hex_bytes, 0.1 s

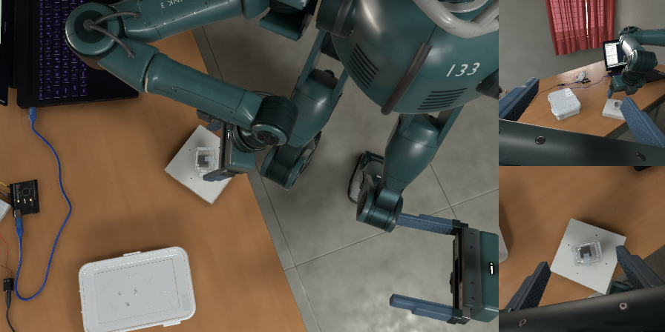R -68 894 270, -52 85 2, 4 1 100, 89. L 209 682 54, -97 7 21, 22 32 92, 110. Camera 1757, 0 97 26, 100 0 0

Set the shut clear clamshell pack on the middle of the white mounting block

81980079380080080031E800800800800800800000
